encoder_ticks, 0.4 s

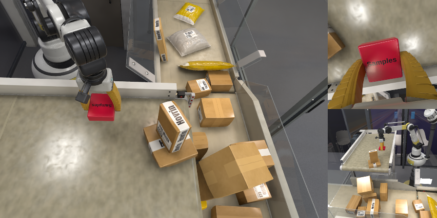R joints 13 28 85 1 91 33, 631 -138 577, -1 1 -100, -72 -70 0, 78. Torso joints 326. Camera 985 -318 1171, -30 45 -84, 73 67 10
2199,2364,3012,2055,3078,2420,78,326

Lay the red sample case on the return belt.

2244,2419,3079,2050,3074,2365,59,326
